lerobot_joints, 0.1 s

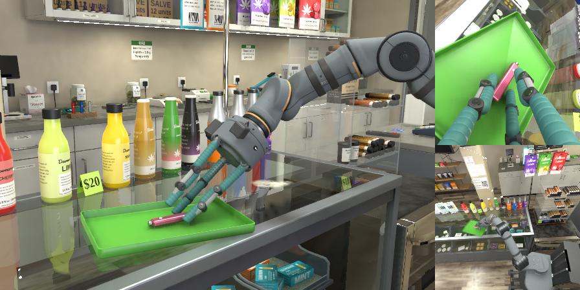R joints -12 56 43 77 51 45 -11, 759 -261 168, 77 3 -64, 64 2 77, 34. Torso joints 719. Base. Camera 1094 449 442, -49 -85 -19, -87 50 1
{"j1.pos": -12.4, "j2.pos": 56.2, "j3.pos": 42.8, "j4.pos": 77.2, "j5.pos": 51.0, "j6.pos": 45.0, "j7.pos": -11.5, "grip.pos": 27, "t1.pos": 718.8, "forward.pos": 0.0, "left.pos": 0.0, "turn_left.pos": 0.0}

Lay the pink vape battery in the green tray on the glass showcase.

{"j1.pos": -12.3, "j2.pos": 56.2, "j3.pos": 42.6, "j4.pos": 77.3, "j5.pos": 50.8, "j6.pos": 45.1, "j7.pos": -11.3, "grip.pos": 26, "t1.pos": 718.8, "forward.pos": 0.2, "left.pos": 0.0, "turn_left.pos": 0.0}
